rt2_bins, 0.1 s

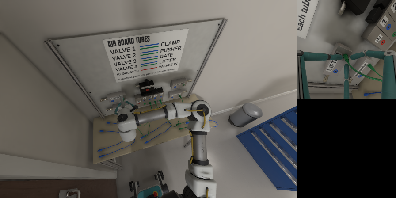R 705 20 249, 95 0 -31, -31 0 -95, 27, tips 0 -20 168, 17 10 168, -17 10 168. Base. Head -16 53. Camera 219 -25 865, 57 -17 -80, -28 -96 0

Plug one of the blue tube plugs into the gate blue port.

0 122 128 128 128 128 128 214 128 128 128 128 128 128 128 128 128 128 128 128 128 128
